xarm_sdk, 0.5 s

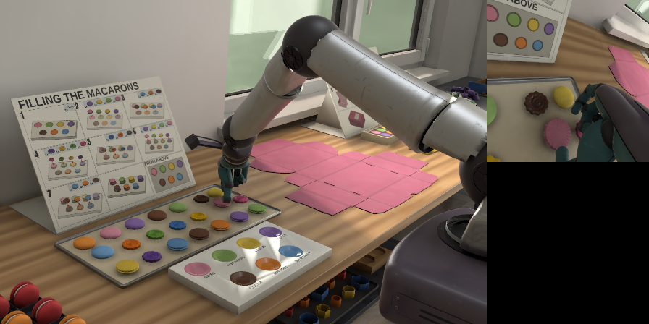R 720 -215 23, 0 0 -100, 69 -72 0, 31, tips 15 15 108, 16 79 108, 6 43 74, -10 40 66, -21 39 60. Camera -111 797 599, 57 -74 -34, -77 -63 7
arm.set_servo_cartesian([719.9, -214.8, 23.4, 179.9, -0.3, 43.7])
arm.set_gripper_position(275)
arm.move_thumb(15.5, 15.1, 108.1)
arm.move_index(15.6, 79.0, 108.4)
arm.move_middle(6.0, 43.3, 73.8)
arm.move_ring(-9.7, 40.4, 65.8)
arm.move_little(-21.4, 39.1, 59.6)

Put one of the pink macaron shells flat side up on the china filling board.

arm.set_servo_cartesian([719.5, -208.4, 22.4, 179.7, 0.1, 24.3])
arm.move_thumb(15.2, 15.0, 108.3)
arm.move_index(15.1, 79.1, 109.0)
arm.move_middle(6.0, 43.3, 74.0)
arm.move_ring(-9.7, 40.4, 65.9)
arm.move_little(-21.5, 39.2, 59.8)
